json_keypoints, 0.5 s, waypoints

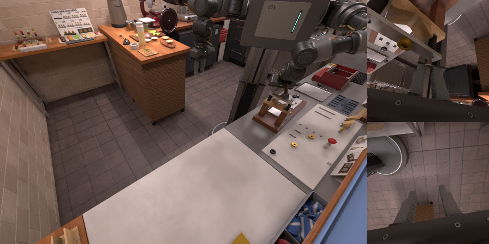R 432 -351 1182, 0 0 -100, 89 -45 0, 42. L 340 72 1106, -64 0 -77, 0 -100 0, 14. Base. Camera 1214 -164 1580, -66 -24 -71, -34 94 0
{"right": {"points": [431.6, -351.0, 1302.1, 404.2, -337.0, 1182.1, 459.3, -364.4, 1182.1]}, "left": {"points": [416.9, 72.2, 1198.4, 340.3, 55.3, 1106.1, 340.3, 88.9, 1106.0]}, "base": [0.0, 0.0, 0.000]}

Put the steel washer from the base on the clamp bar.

{"right": {"points": [431.6, -350.8, 1302.1, 404.2, -336.7, 1182.2, 459.3, -364.1, 1182.1]}, "left": {"points": [415.3, 72.4, 1190.0, 338.2, 61.1, 1098.3, 338.0, 81.1, 1098.2]}, "base": [0.1, 0.0, 0.000]}
